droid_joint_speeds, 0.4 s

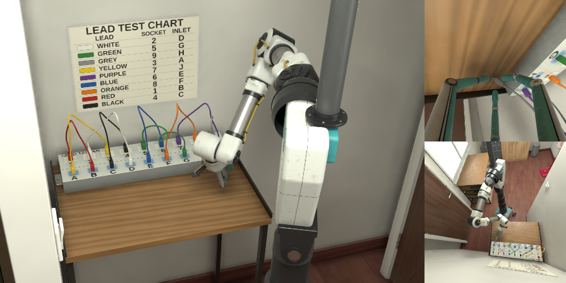R joints 58 81 -121 124 32 -85 146, 229 -566 862, -14 -60 -79, 28 -78 55, 37, tips 0 -25 200, 22 12 199, -22 12 200. Torso joints 521. Base. Camera 100 1110 2116, 8 -83 -56, -99 -12 3

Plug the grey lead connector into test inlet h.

[0.02, -0.02, 0.05, -0.17, 0.18, 0.06, -0.17, 0.88, 0.000, 0.017, -0.005, -0.024, -0.013, -0.007, 0.023, -0.013, -0.009, 0.000, 0.000, 0.000, 0.000]
